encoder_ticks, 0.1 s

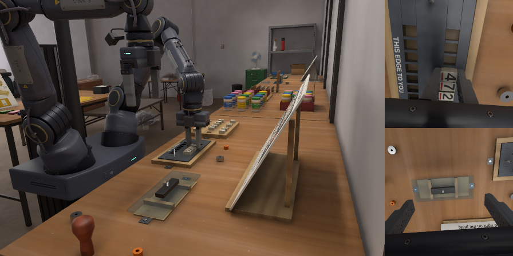R joints -8 11 8 86 -21 90 17, 422 -216 255, 0 0 -100, 0 100 0, 110. L joints -13 35 11 104 -31 54 -46, 431 78 35, 0 0 -100, 100 -2 0, 24. Torso joints 415. Base. Camera 798 -828 361, -37 89 -26, 93 37 -4
1956,2169,2137,3021,1813,3068,2242,110,1898,2445,2178,3233,1692,2665,1520,24,415,0,0,2048

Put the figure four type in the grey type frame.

1956,2169,2137,3021,1813,3068,2242,110,1899,2450,2176,3236,1688,2657,1522,36,415,0,0,2048
